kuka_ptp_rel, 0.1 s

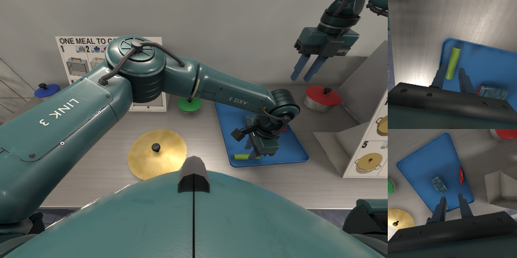R joints 112 54 -101 85 -78 98 -141, 500 -333 234, 0 0 -100, -13 -99 0, 28. L joints 95 -22 -109 73 -79 72 6, 338 -193 48, 0 0 -100, 100 6 0, 31. Torso joints 403. Base. Head 0 52. Camera 104 0 474, 62 0 -79, 0 -100 0

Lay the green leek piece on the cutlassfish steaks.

L: PTP_REL {A1 -0.25, A2 -0.01, A3 -0.27, A4 0.09, A5 -0.19, A6 -0.26, A7 0.13}
